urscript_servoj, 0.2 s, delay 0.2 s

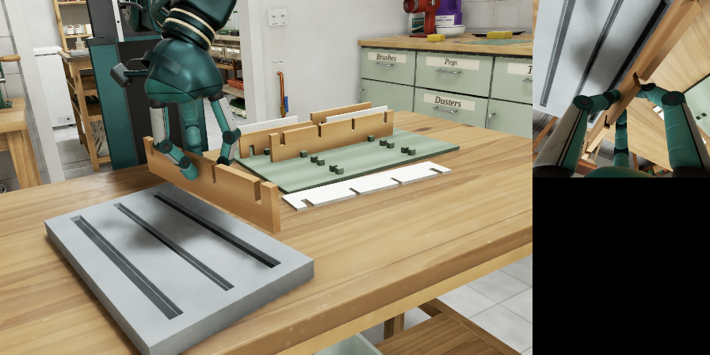R joints -17 6 97 -38 -96 -105, 424 39 103, -3 3 -100, -42 91 4, 24, tips 0 -10 153, 23 13 153, -22 13 153. Torso joints 813. Base. Camera 976 -11 289, -90 23 -36, 27 96 -6
servoj([-0.2922, 0.1079, 1.6891, -0.6593, -1.6737, -1.8248])
rq_move(213)
set_thumb([0.000, -0.010, 0.153])
set_index([0.023, 0.013, 0.153])
set_middle([-0.022, 0.013, 0.153])
set_torso([0.813])
set_base([0.000, 0.000, 0.0000])

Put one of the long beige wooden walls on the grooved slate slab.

servoj([-0.2805, 0.1110, 1.6024, -0.6636, -1.6071, -1.7674])
rq_move(239)
set_thumb([0.000, -0.004, 0.151])
set_index([0.021, 0.012, 0.152])
set_middle([-0.020, 0.011, 0.152])
set_base([0.000, 0.000, -0.0001])
